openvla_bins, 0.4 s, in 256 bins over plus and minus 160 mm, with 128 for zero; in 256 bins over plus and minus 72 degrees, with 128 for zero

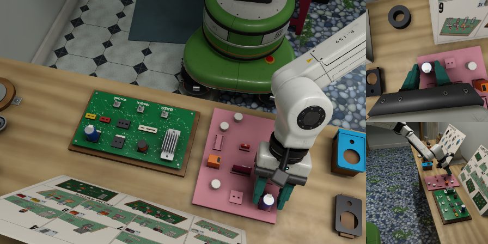R 176 157 678, -11 82 56, -97 -21 12, 39. Camera 1499, -1 -46 -89

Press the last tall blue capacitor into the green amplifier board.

128 128 129 128 128 128 4
